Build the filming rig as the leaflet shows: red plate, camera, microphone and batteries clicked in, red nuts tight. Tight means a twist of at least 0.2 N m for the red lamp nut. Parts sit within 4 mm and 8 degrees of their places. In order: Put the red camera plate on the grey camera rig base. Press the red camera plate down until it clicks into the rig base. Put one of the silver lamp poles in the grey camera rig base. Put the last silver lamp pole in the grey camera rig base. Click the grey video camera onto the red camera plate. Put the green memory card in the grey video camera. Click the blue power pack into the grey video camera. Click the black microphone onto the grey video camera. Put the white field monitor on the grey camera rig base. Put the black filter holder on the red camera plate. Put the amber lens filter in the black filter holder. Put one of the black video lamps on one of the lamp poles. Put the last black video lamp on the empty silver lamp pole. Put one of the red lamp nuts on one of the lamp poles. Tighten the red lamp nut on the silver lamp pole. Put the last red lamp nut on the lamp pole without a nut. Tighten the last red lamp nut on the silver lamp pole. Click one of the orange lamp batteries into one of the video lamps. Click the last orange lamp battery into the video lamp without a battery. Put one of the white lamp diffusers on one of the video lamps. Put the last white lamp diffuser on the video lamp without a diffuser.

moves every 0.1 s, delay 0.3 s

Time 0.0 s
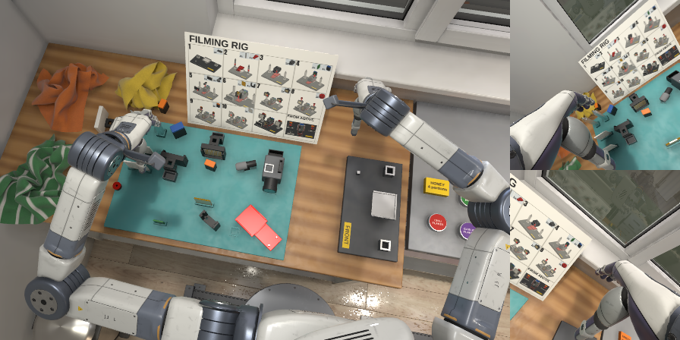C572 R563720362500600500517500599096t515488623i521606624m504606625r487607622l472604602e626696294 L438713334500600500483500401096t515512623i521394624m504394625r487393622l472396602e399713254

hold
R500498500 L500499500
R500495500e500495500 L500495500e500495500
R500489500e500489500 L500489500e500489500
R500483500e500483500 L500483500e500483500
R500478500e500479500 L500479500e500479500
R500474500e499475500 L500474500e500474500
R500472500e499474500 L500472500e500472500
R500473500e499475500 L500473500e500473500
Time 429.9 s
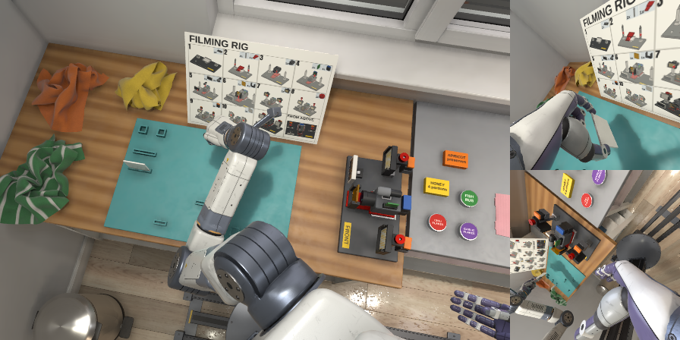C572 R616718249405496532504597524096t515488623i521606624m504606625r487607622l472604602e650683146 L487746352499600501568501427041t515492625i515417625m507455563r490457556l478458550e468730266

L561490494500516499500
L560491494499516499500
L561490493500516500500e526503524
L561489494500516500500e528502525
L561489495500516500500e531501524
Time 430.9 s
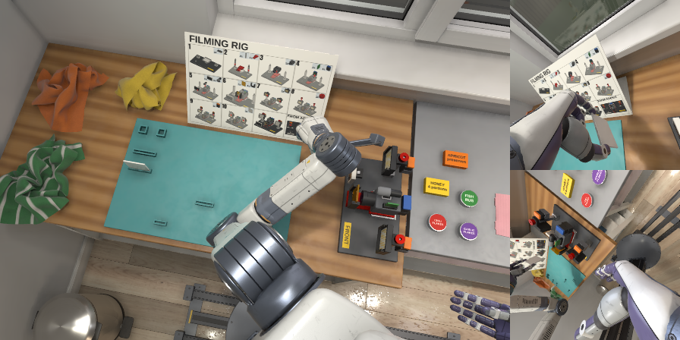C572 R616718249405496532504597524096t515488623i521606624m504606625r487607622l472604602e650683146 L542737348499600501524502403041t515492625i515417625m507455563r490457556l478458550e489733285

L562490494500516500500
L559490494500516500500
L555492495500514499500
L548498496500510499500
L534505498500505499500e519494504
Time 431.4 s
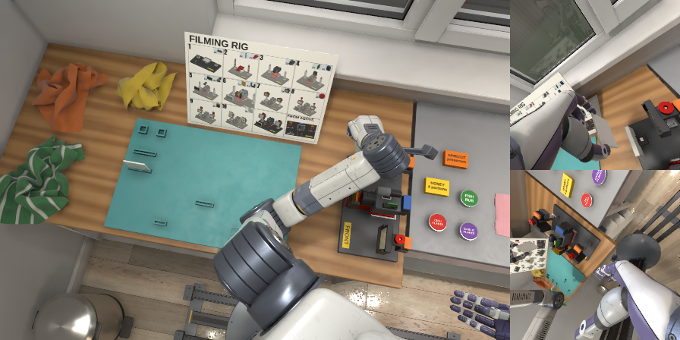C572 R616718249405496532504597524096t515488623i521606624m504606625r487607622l472604602e650683146 L575732345499600502495502400041t515492625i515417625m507455563r490457556l478458550e513730294

L519510499
L506510501
hold
L499502500
hold
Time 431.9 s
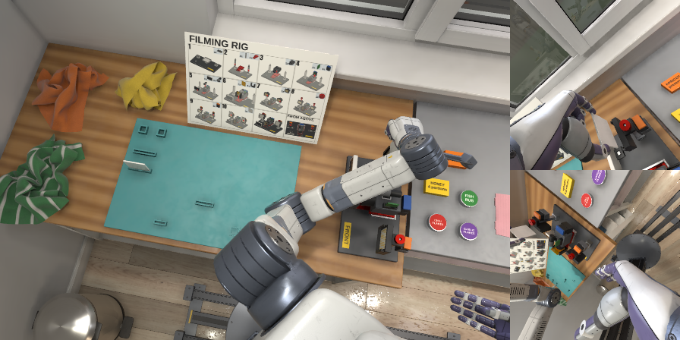C572 R616719249405496532504597524096t515488623i521606624m504606625r487607622l472604602e650683146 L593732344499600502483502401041t515492625i515417625m507455563r490457556l478458550e521728296

hold
hold
L499501498503500500500
L499501496505500499500
L499503496505500499500
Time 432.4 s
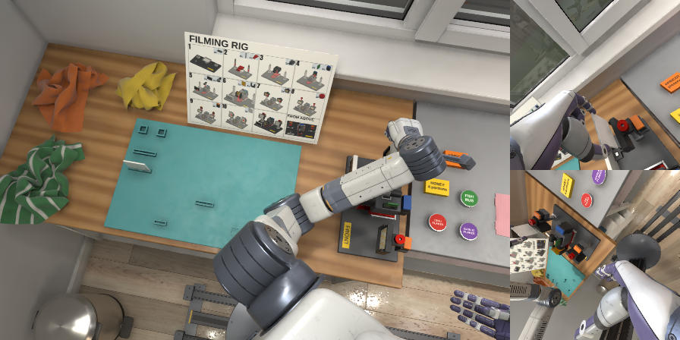C572 R616718249405496532504597524096t515488623i521606624m504606625r487607622l472604602e650683146 L593734344500600502483502401041t515492625i515417625m507455563r490457556l478458550e521728295

L500503498
L501505499e495500502
L501505500e495499505
L502504500e495498508
L503502500e497497509
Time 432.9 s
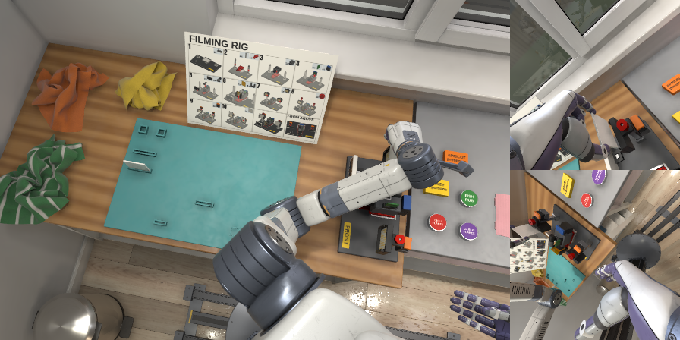C572 R616718249405496532504597524096t515488623i521606624m504606625r487607622l472604602e650683146 L593735343501600507483507402041t515492625i515417625m507455563r490457556l478458550e519729294

L503503500e496496509
L501503500e495497508
L500503499
L499502499
L500501499499501500500e498499503
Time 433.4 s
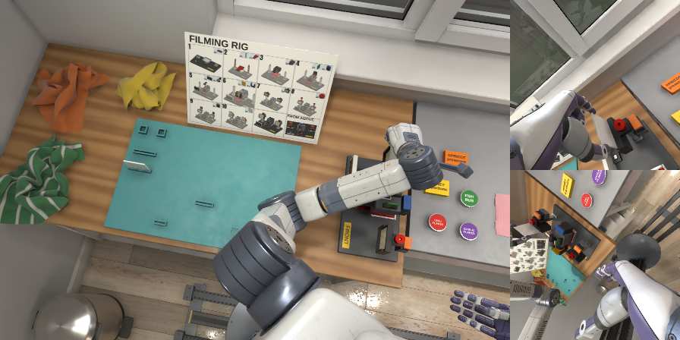C572 R616718249405496532504597524096t515488623i521606624m504606625r487607622l472604602e650683146 L594736343501600507483507402041t515492625i515417625m507455563r490457556l478458550e517728298

L500501499498501500500e498497507
L501501501497500500500e500497507
L500503502496500501500
L500503503496500501500
L501503503496500501500
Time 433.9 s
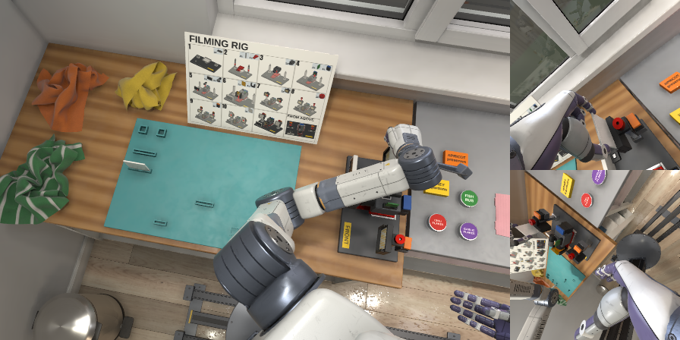C572 R616718249405496532504597524096t515488623i521606624m504606625r487607622l472604602e650683146 L594737343501600506483506402041t515492625i515417625m507455563r490457556l478458550e515727300

L501504503
L500506502
L499507501
L498507501
L499506501
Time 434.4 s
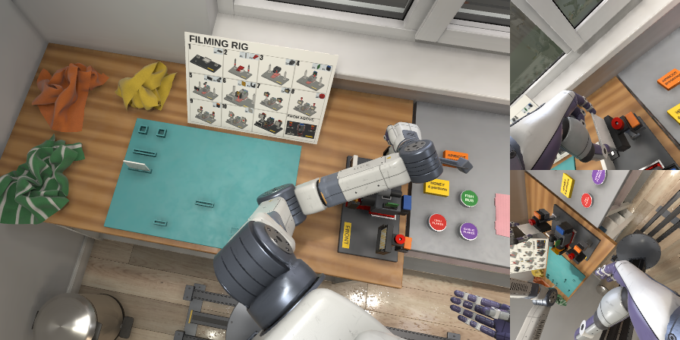C572 R616718249405496532504597524096t515488623i521606624m504606625r487607622l472604602e650683146 L594739344500600500483500401041t515492625i515417625m507455563r490457556l478458550e516726301

L499506500
L500506500
L500506500
L501506500
L500506500
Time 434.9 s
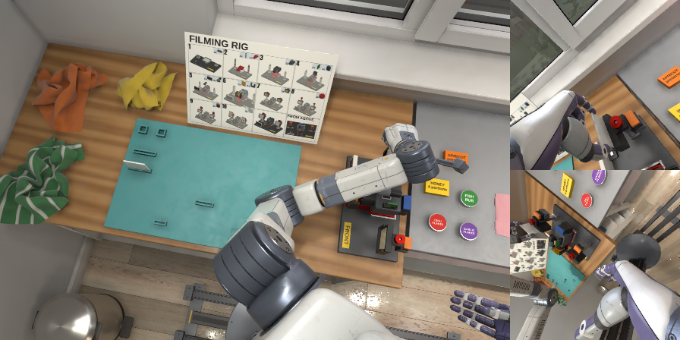C572 R616718249405496532504597524096t515488623i521606624m504606625r487607622l472604602e650683146 L593742344500600500483500401041t515492625i515417625m507455563r490457556l478458550e515727300

L500506500
L499506500
L500506500
L500506500
L500506500
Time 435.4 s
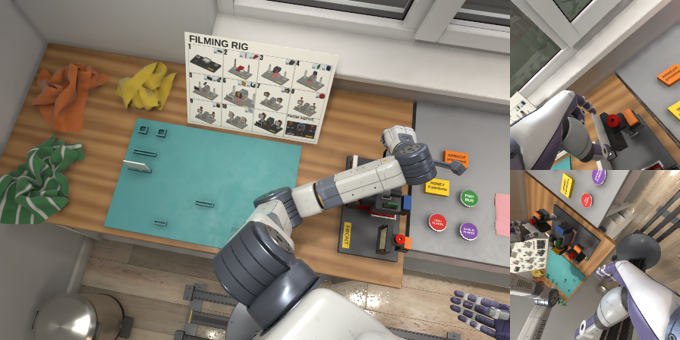C572 R616718249405496532504597524096t515488623i521606624m504606625r487607622l472604602e650683146 L594745344500600500483500401041t515492625i515417625m507455563r490457556l478458550e514728299

L499506500
hold
hold
L500500500
hold
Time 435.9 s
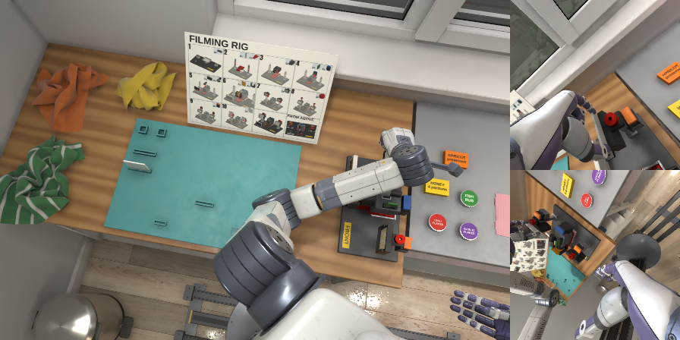C572 R616718249405496532504597524096t515488623i521606624m504606625r487607622l472604602e650683146 L593748344500600500483500401041t515492625i515417625m507455563r490457556l478458550e513728298

hold
Lt500493500i500507500
L500499500t500501500i500501500
L500498500t500502500i500498500
L501495499t500504500i500496500
L501490499t500508500i500489500m500501503r500501502l500501501
L498484500m500501507r500503503l501502505
L480483500500497500500t500503500i500494500m500501508r500502506l500502504
L461485500500493500500i500499500m500501507r500501504l501502504
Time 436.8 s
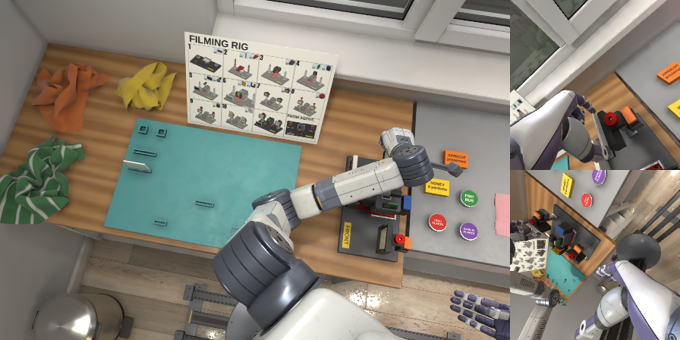C572 R616718249405496532504597524096t515488623i521606624m504606625r487607622l472604602e650683146 L593747344500600500483500401046t515496625i515414626m507455563r490457556l478458550e513728298

L446493500500489500500m500500505l500501504e462505496
L441499501500486500500r500500502l501500504e458505493
L437505502500485500500r500500502
L437506502500484500500r500500502
L438506502500484500500r500500502l500500501
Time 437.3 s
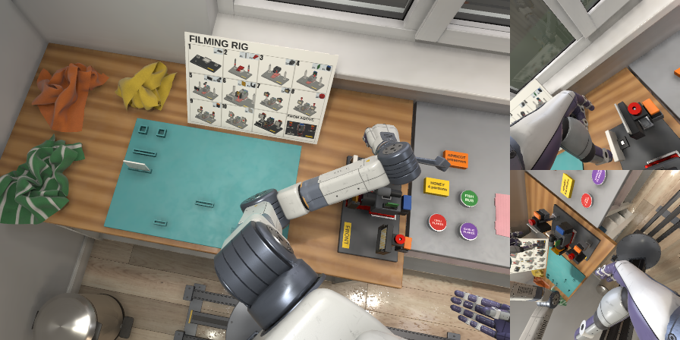C572 R616718249405496532504597524096t515488623i521606624m504606625r487607622l472604602e650683146 L579741344500600500493500400054t515500625i515406626m507457573r490460562l478461557e507729298

L439506501500484501500r500500502
L438506501500484501500r500500502
L438506501500484501500
L437505501500484500500e459494478
L439505500500484500500e461492477
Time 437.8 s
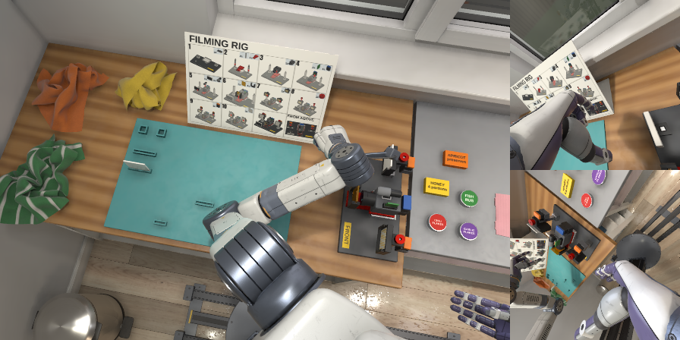C572 R616718249405496532504597524096t515488623i521606624m504606625r487607622l472604602e650683146 L549744344500600501519500402054t515500625i515406626m507456574r490460565l479461559e485730291

L440504499500484500500e465491475
L441504499500484501500e469490473
L440505499500484501500e471490472
L440504501500484501500
L438505501500484500500
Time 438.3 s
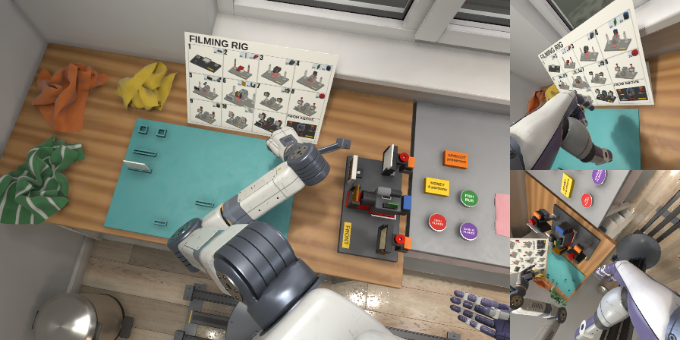C572 R616718249405496532504597524096t515488623i521606624m504606625r487607622l472604602e650683146 L519746344501600501544500410054t515500625i515406626m507456574r490460566l479461559e466728279

L437505501500484500500
L436506500500484501500
L438505501500484501500e485489477
L440505502500484501500e487489481
L441505502500484500500e490491483
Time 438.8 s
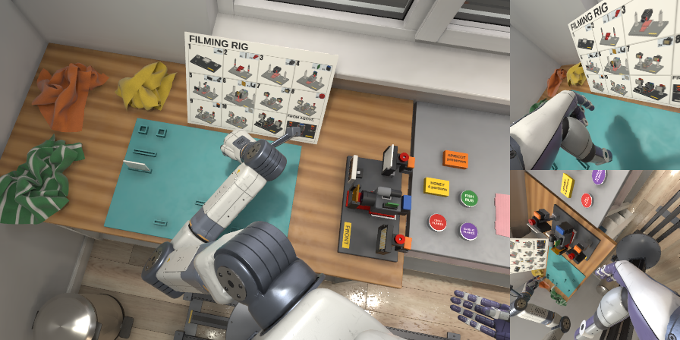C572 R616718249405496532504597524096t515488623i521606624m504606625r487607622l472604602e650683146 L490748344501600501566500425054t515500625i515406626m507456574r490460566l479461559e454723264

L441505501500484500500e493493485
L440504501501484501500e494495488
L439504500501484501500e494494491
L438504499500484501500
L439505499500484500500
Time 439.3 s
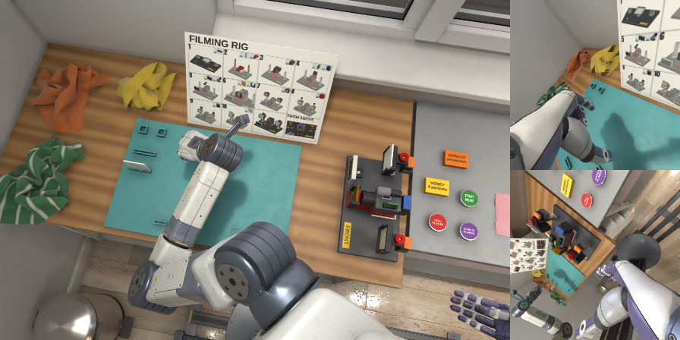C572 R616719249405496532504597524096t515488623i521606624m504606625r487607622l472604602e650683146 L461751344501600500583499445054t515500625i515406626m507456574r490460566l479461559e449718255

L439506500500484501500
L439507500500484501500
L441508501500485501500e493495508
L448511501501489500500e493494507
L457514502501493501500
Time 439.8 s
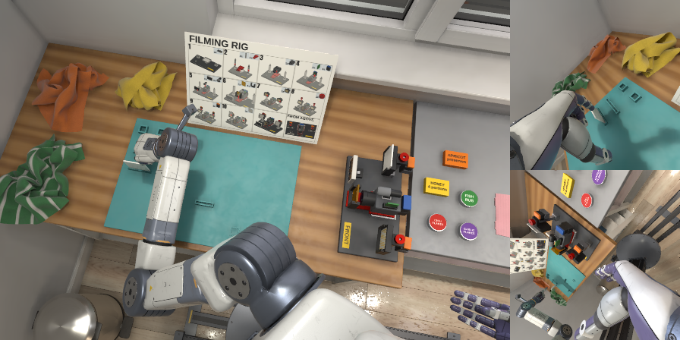C572 R616718249405496532504597524096t515488623i521606624m504606625r487607622l472604602e650683146 L428754344500600501596500472054t515500625i515406626m507456574r490460566l479461559e446716253

L473516501500497501500
L489515501
L498510501
hold
hold
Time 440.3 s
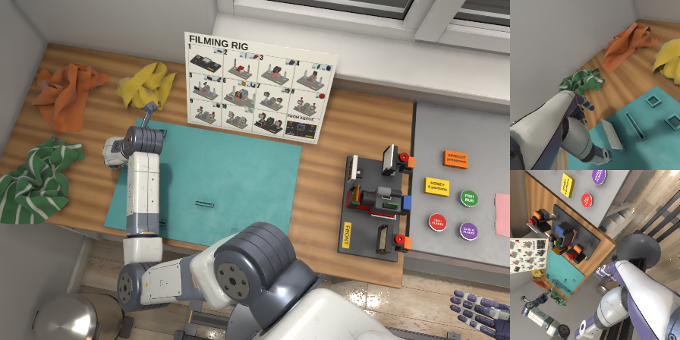C572 R616718249405496532504597524096t515488623i521606624m504606625r487607622l472604602e650683146 L410759344500600501598500483054t515500625i515406626m507456574r490460566l479461559e444714255

hold
L501508498500499500500
L501516497
L502520497499499499500
L501517499
L500512501
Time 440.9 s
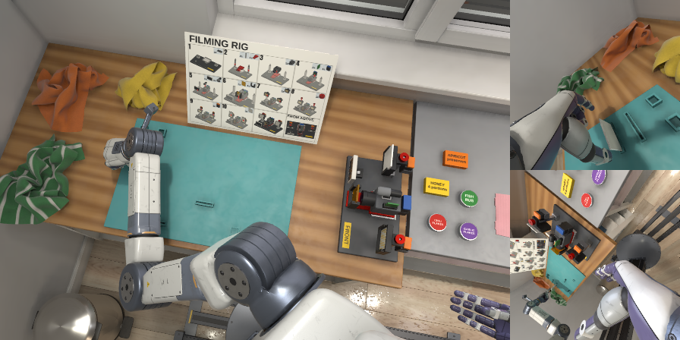C572 R616718249405496532504597524096t515488623i521606624m504606625r487607622l472604602e650683146 L410762344499600501598501483054t515500625i515406626m507456574r490460566l479461559e445715256

L500509501
hold
hold
hold
L499499499
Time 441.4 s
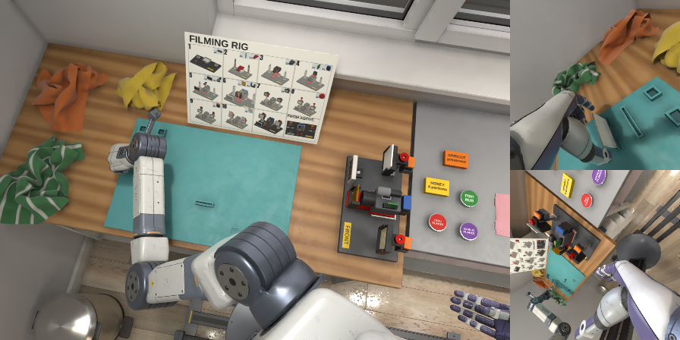C572 R616718249405496532504597524096t515488623i521606624m504606625r487607622l472604602e650683146 L411769343500600500599500484054t515500625i515406626m507456574r490460566l479461559e447717256

L499498499
L500499499
L500501499
hold
L500501500
hold
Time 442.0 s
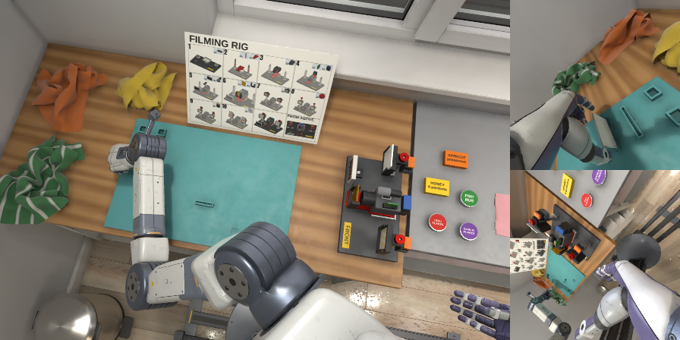C572 R616718249405496532504597524096t515488623i521606624m504606625r487607622l472604602e650683146 L411769343500600500599500484054t515500625i515406626m507456574r490460566l479461559e448717256

hold
L500498500
L500497500500501500500
L500499500
L499502500
hold
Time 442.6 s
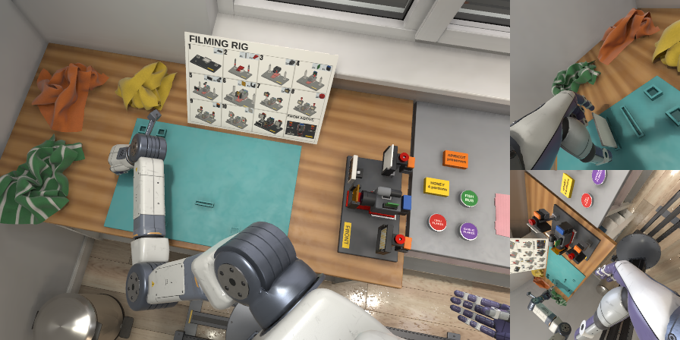C572 R616718249405496532504597524096t515488623i521606624m504606625r487607622l472604602e650683146 L411769343500600500599500484054t515500625i515406626m507456574r490460566l479461559e448717256

hold
hold
L501498500
L501497501
L501499501
L500502501
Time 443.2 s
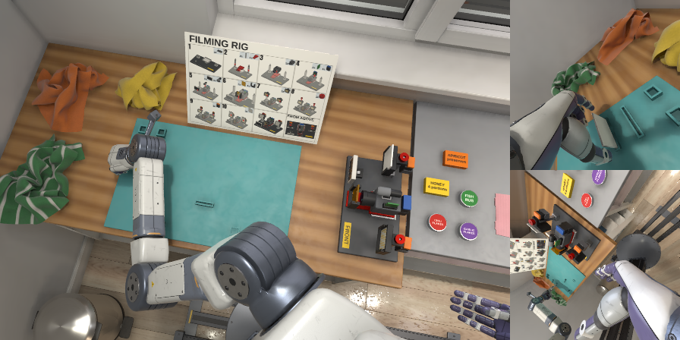C572 R616718249405496532504597524096t515488623i521606624m504606625r487607622l472604602e650683146 L411770343500600500598500483054t515500625i515406626m507456574r490460566l479461559e447717256

hold
hold
hold
Lt500496500i500504500
hold
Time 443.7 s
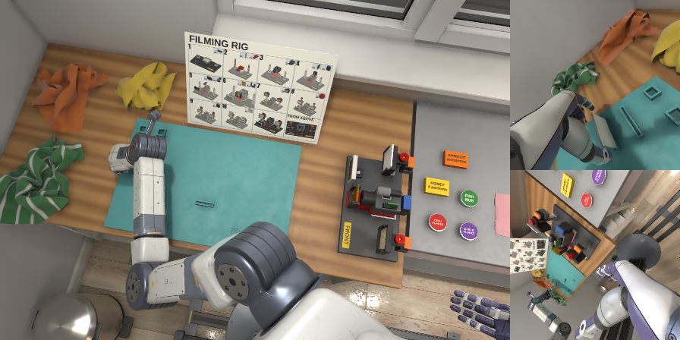C572 R616718249405496532504597524096t515488623i521606624m504606625r487607622l472604602e650683146 L411770343500600500598500483054t515500625i515406626m507456574r490460566l479461559e448717256

Li500504500
Lt500497500i500504500
Lt500497500i500504500
Lt500497500i500504500
Lt500497500i500504500
Lt500497500i500504500
Lt500497500i500504500
Lt501500500i500501500
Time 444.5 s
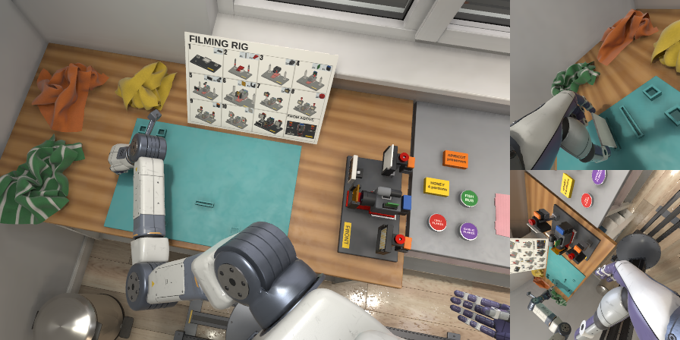C572 R616718249405496532504597524096t515488623i521606624m504606625r487607622l472604602e650683146 L411770343500600500598500483044t515494625i515414626m507456574r490460566l479461559e448717256

Lt501494500i501506500m500500499r500500499l500500499
Lt501489500i501511500m500500497r500500497l500500497
Lt500487499i501512499l501500497
Lt500486499i501513499m500500497r500500497
Lm500500497r500500497l501499498
Lm500500497l501500498
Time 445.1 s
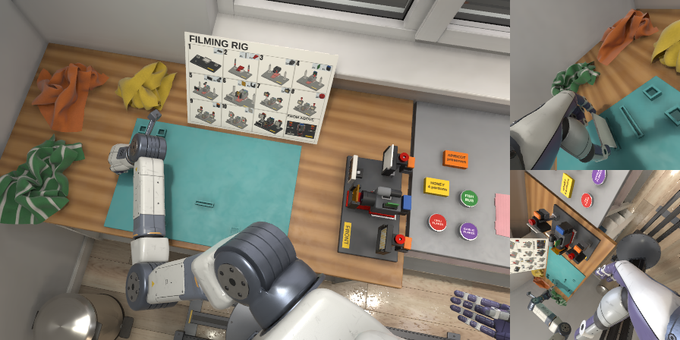C572 R616718249405496532504597524096t515488623i521606624m504606625r487607622l472604602e650683146 L411770343500600500598500483041t515493625i515417626m507456572r490460564l478461558e448717256

Lm500500497r500500497l500500498
Lm500500497r500500497l500500498
L500495500e496497499
L499485500m500500497r500499498l500499498e493495498
L506474498500501500500e493494494
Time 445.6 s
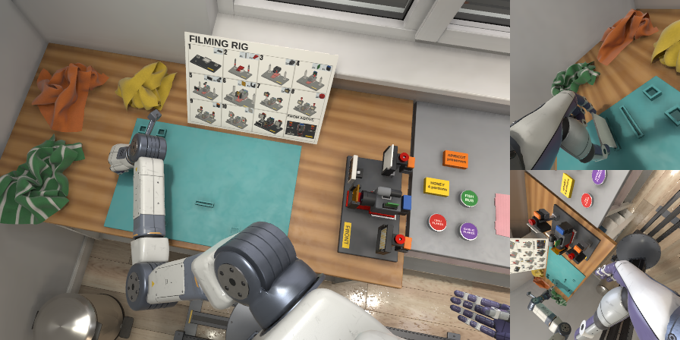C572 R616718249405496532504597524096t515488623i521606624m504606625r487607622l472604602e650683146 L411770343500600500598500483040t515492624i515417626m507456568r490460560l479460555e448717256

L519466493500504500500e496494488
L537469489500508500500m500499498r499499499l500499499e499496481
L550478488500512500500
L557487490500515500500
L559490493500516500500t501487500r500499499
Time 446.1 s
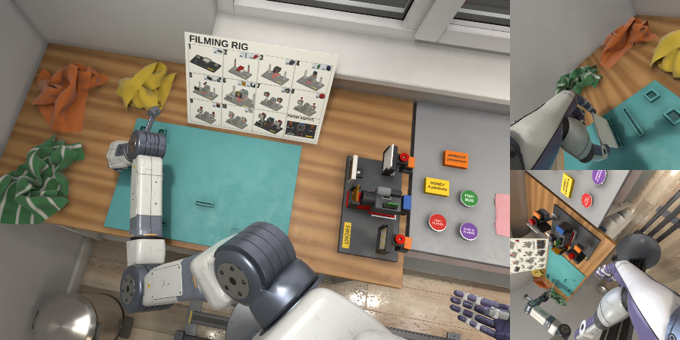C572 R616718249405496532504597524096t515488623i521606624m504606625r487607622l472604602e650683146 L413761342500600500598500481040t515492624i515417626m507456564r491459558l479459552e445715254

L559491496499515500500e504501493
L560491498499515499500e503502499
L560491500499515499500e503504505
L559491502500515499500e504506510
L560490505500514500500e505508518
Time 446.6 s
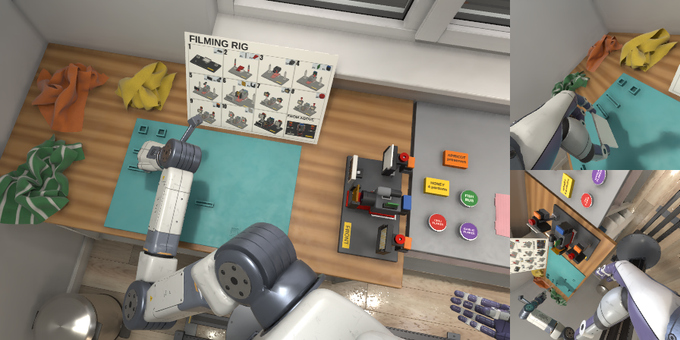C572 R616718249405496532504597524096t515488623i521606624m504606625r487607622l472604602e650683146 L439753338499600500591501459041t515492625i515417626m507455562r490458556l478458551e448716246

L560490506500514500500e506509523
L560491508500514499500e509511528
L560493508499515499500e511511531
L560493508499514500500e513512534
L561492506500514500500e517511535
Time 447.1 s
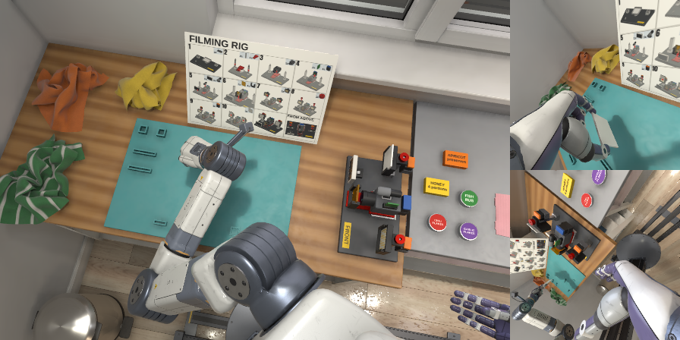C572 R616718249405496532504597524096t515488623i521606624m504606625r487607622l472604602e650683146 L471748340499600500577501437041t515492625i515417626m507455562r490458556l478458551e451719255

L561491505500514499500e520511535
L559491504500515499500e522510535
L558491502500515499500e524510534
L558491499500515500500e527509532
L558491496499515500500e530508529
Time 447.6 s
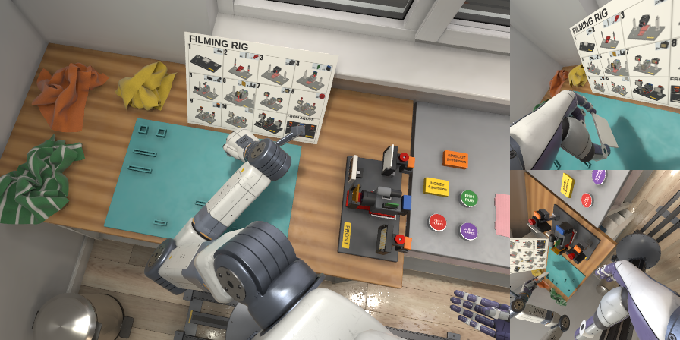C572 R616718249405496532504597524096t515488623i521606624m504606625r487607622l472604602e650683146 L497745343500600500562501422041t515492625i515417626m507455562r490458556l478458551e457724268

L558491492499516500500e532507526
L558490488500515499500e533507522
L558489484500515499500e537508518
L556489480500515499500e545512504
L553490475499516500500e550515488
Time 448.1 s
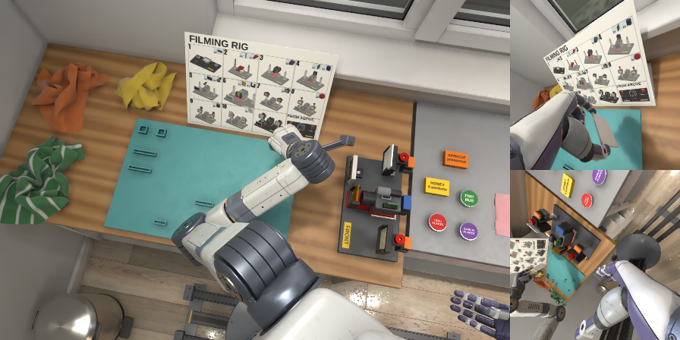C572 R616718249405496532504597524096t515488623i521606624m504606625r487607622l472604602e650683146 L528740342499600500538500408041t515492625i515417626m507455562r490458556l478458551e473729285

L551491468499516499500e551515476
L548492463500515499500e546512472
L544493458500514499500e539509470
L539494455500513500500t502487499i500513499r500499499e533506469
L535494452500513500500e528503467
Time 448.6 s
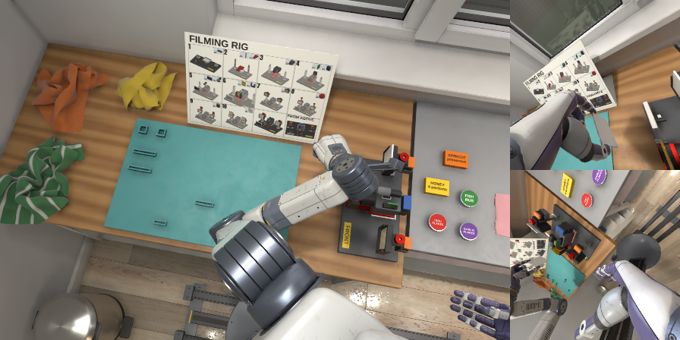C572 R616718249405496532504597524096t515488623i521606624m504606625r487607622l472604602e650683146 L552736333500600500516500401041t515492625i515417626m507455562r490458556l478458551e491733284

L533493449500512500500e525502466
L531493448500511500500e523500466
L529494447500511500500e521499466
L527497450499509500500e517498469
L524500459499506499500t499487499e513498479
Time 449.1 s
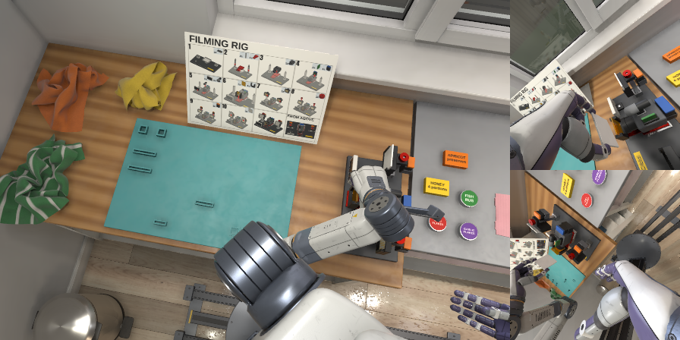C572 R616718249405496532504597524096t515488623i521606624m504606625r487607622l472604602e650683146 L572732309500600500492500400041t516492624i514417626m507455562r490457556l478458551e510736266

L519505473e507498490
L511510487500502500500e499500500
L504510497e495501503
L500507500e496501503
hold
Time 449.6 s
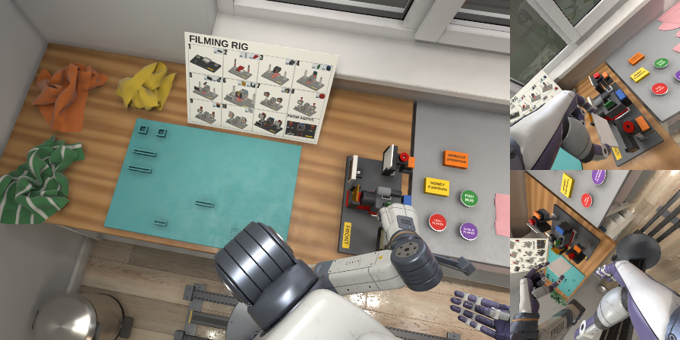C572 R616718249405496532504597524096t515488623i521606624m504606625r487607622l472604602e650683146 L583731290500600500482500402041t515492624i514417626m507455562r490457556l478458551e515736257

hold
hold
hold
L499500499503500499500e494501510
L499500497507501498500e489502518
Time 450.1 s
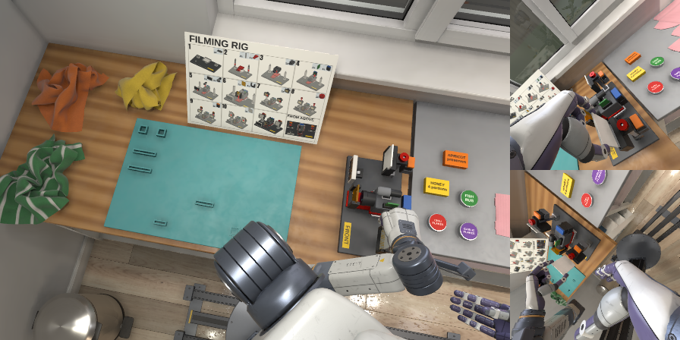C572 R616718249405496532504597524096t515488623i521606624m504606625r487607622l472604602e650683146 L584734289500600500481500402041t515492624i514417626m507455562r490457556l478458551e514736258

L499501497506501498500
L499503498
L500505499
L501506499
L502505500
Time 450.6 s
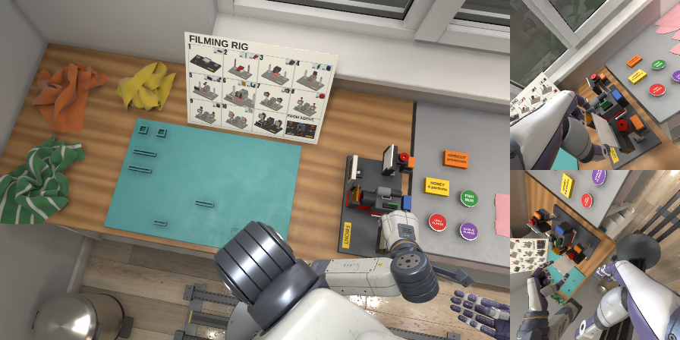C572 R616718249405496532504597524096t515488623i521606624m504606625r487607622l472604602e650683146 L584734288502600507480507402041t515492624i514417626m507455562r490457556l478458551e511736262

L502503500
L502502499
L501503499
L500503498
Lt499487500i502513499
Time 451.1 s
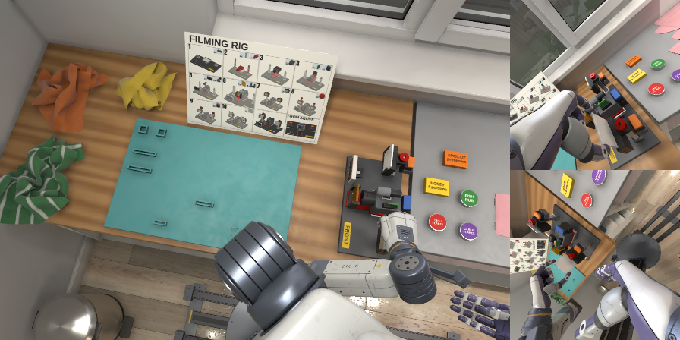C572 R616718249405496532504597524096t515488623i521606624m504606625r487607622l472604602e650683146 L585736288502600506480507402041t515492624i514417626m507455562r490457556l478458551e510736262

hold
L500501500498500500500
L500502501497500500500e501500506
L500502503496500501500e502500510
L500503504496500501500e501500510
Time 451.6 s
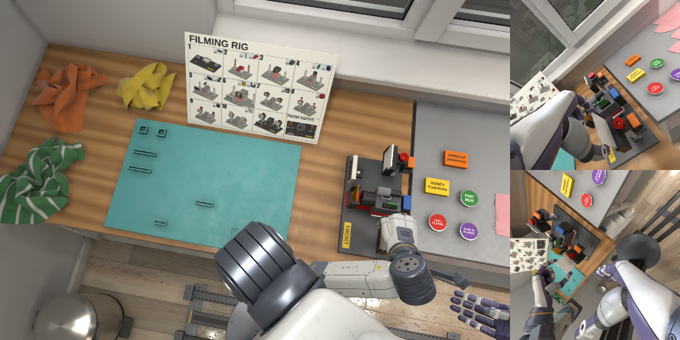C572 R616718249405496532504597524096t515488623i521606624m504606625r487607622l472604602e650683146 L585737288502600506480507402041t514492625i515417626m507455562r490457556l478458551e509736261

L500504504496500501500e501500504
L499505503
L499505502
L500506500t502486499
L500506500
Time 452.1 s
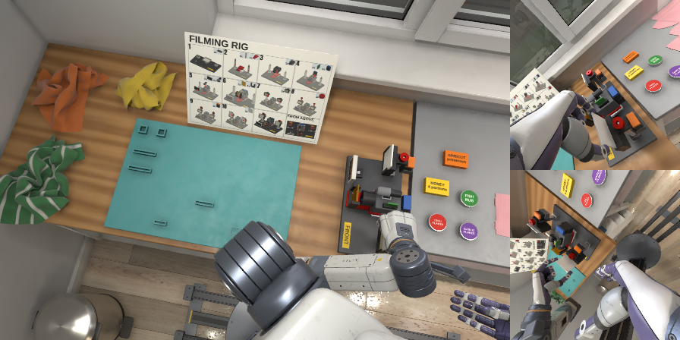C572 R616718249405496532504597524096t515488623i521606624m504606625r487607622l472604602e650683146 L585739289501600500480501402041t514492625i515417626m507455562r490457556l478458551e510736264

L500506500
L500506500
L500506499
L500506499
L500506500
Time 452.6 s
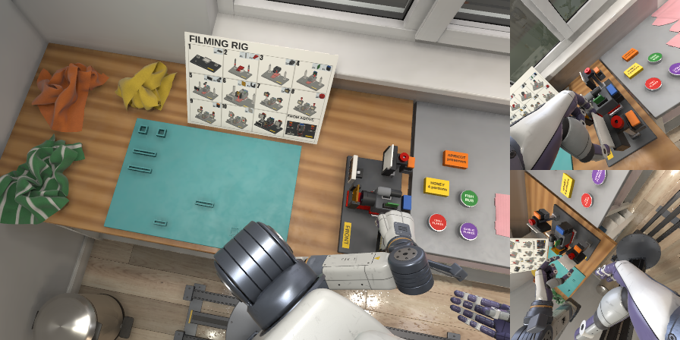C572 R616718249405496532504597524096t515488623i521606624m504606625r487607622l472604602e650683146 L585741289501600500480500402041t514492625i515417626m507455562r490457556l478458551e508737264

L500506501
L500506500
L500506499
L500506500
L499506501
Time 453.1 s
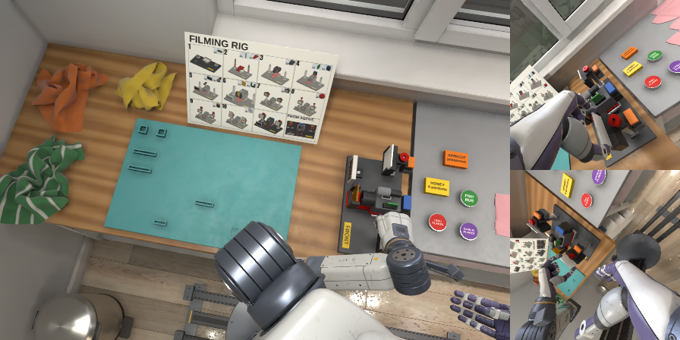C572 R616718249405496532504597524096t515488623i521606624m504606625r487607622l472604602e650683146 L585745289501600500480500402041t515492624i515417626m507455562r490457556l478458551e506737263

L499506501
L500505501
L500503500
L500502500
hold
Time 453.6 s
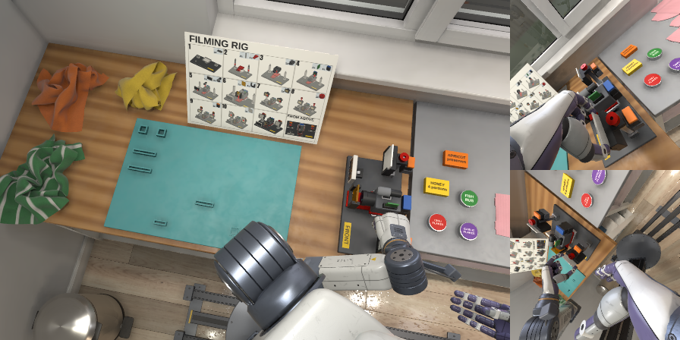C572 R616718249405496532504597524096t515488623i521606624m504606625r487607622l472604602e650683146 L584748289501600500480500402041t515492624i515417626m507455562r490457556l478458551e505737263

L500500500
hold
Lt501493500i500506500
L500499500t500501500i500501500
L500498500t500502500i500498500
